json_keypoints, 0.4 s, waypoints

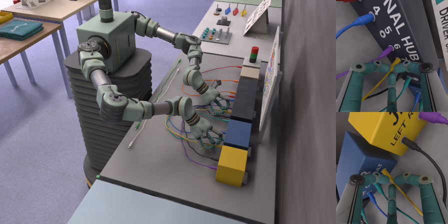R 659 -297 39, 66 4 -75, -75 -5 -66, 13, tips 0 -15 133, 12 7 133, -12 7 132. L 659 -48 43, 76 0 -65, 65 0 76, 11, tips 0 14 132, 12 -6 132, -11 -7 132. Base. Camera 733 -1167 896, -25 74 -62, 95 32 1
{"right": {"points": [580.3, -301.4, 129.5, 671.7, -296.2, 50.2, 647.0, -297.9, 28.5], "thumb": [0.0, -15.2, 132.9], "index": [11.9, 7.2, 132.8], "middle": [-12.1, 7.5, 132.3]}, "left": {"points": [567.4, -47.8, 120.8, 668.5, -47.6, 54.4, 648.6, -47.5, 31.1], "thumb": [0.0, 13.7, 132.3], "index": [11.6, -6.4, 131.9], "middle": [-11.3, -6.5, 131.9]}, "base": [0.0, 0.0, 0.000]}

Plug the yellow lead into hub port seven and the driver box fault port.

{"right": {"points": [560.3, -296.7, 162.7, 651.5, -300.1, 83.0, 626.7, -299.3, 61.5], "thumb": [0.0, -15.8, 132.9], "index": [12.3, 7.6, 132.9], "middle": [-12.9, 8.2, 132.3]}, "left": {"points": [541.6, -40.3, 159.8, 643.2, -31.1, 94.2, 620.1, -33.4, 67.6], "thumb": [0.0, 14.0, 132.4], "index": [13.7, -8.6, 132.6], "middle": [-13.7, -8.8, 133.0]}, "base": [0.1, 0.0, 0.000]}
